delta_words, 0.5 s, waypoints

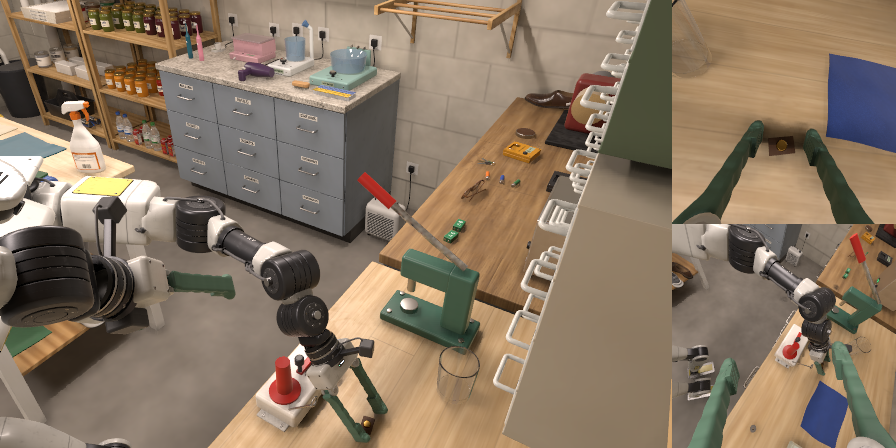R -213 477 501, 20 74 64, 94 -34 9, 124. L 68 851 569, 51 80 -32, -53 0 -85, 56. Camera 873, 0 57 82, 100 0 0

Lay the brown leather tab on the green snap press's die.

R right 0 L down 2 tipaway 0
